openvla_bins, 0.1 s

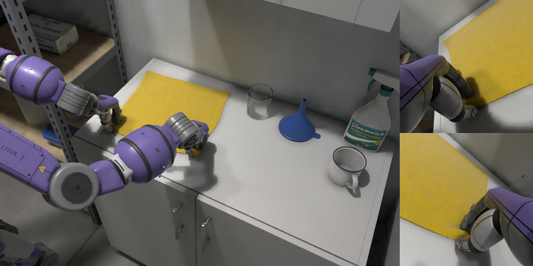R -22 47 1114, 0 67 75, 35 -70 62, 15, tips 15 32 125, 21 62 126, 4 62 125, -12 60 122. L -277 -28 1181, 0 67 74, -36 69 -62, 21, tips 15 -30 125, 21 -65 126, 4 -65 125, -12 -60 122. Camera 872, 0 -67 -74

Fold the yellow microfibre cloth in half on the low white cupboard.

128 128 128 128 128 128 14 128 129 128 128 126 128 128 127 128 128 126 128 128 128 128 128 128 128 30 128 127 128 128 129 128 128 129 128 128 129 128
